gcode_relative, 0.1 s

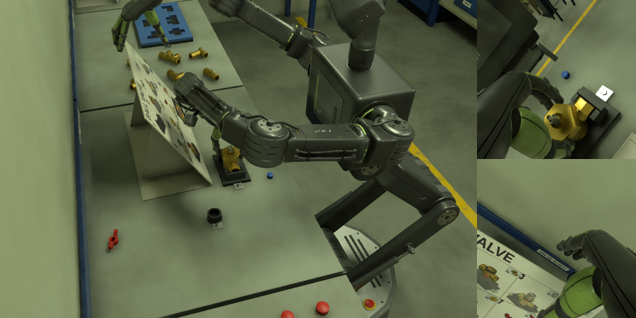R 560 -186 334, 0 0 -100, 100 0 0, 96, tips 15 -12 123, 21 106 124, 4 106 125, -13 107 122, -28 104 102. L 377 -4 66, 0 -1 -100, 93 -36 0, 47, tips 14 -15 124, 24 -77 125, 6 -76 126, -10 -43 56, -22 -42 50. Base. Camera 630 980 928, -20 -72 -66, -96 28 -1

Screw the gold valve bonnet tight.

T1 G91 G1 X-0.1 Y-0.5 Z0.0
T2 G91 G1 X-0.5 Y0.3 Z1.0 A-0.1 B0.1 C-1.3 S33.1
T2 M100 (thumb) 0.0 10.0 2.0
T2 M100 (index) 1.0 -5.0 1.0
T2 M100 (middle) -1.0 -6.0 2.0
